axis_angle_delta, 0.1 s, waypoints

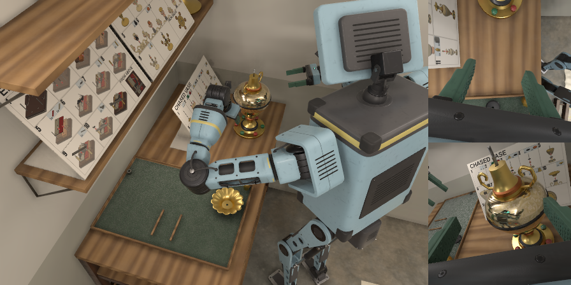R 462 -95 324, 53 81 -25, 79 -58 -20, 110. L 421 243 287, 20 -39 -90, -88 -47 0, 62. Base. Camera -439 818 1274, 58 -34 -74, -51 -86 -1

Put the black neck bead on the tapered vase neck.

right position: 0.0 0.0 -0.1
left position: -2.2 2.6 -3.2; rotation: 0.39 0.24 0.89 4.5
base: 0.0 0.0 -0.1
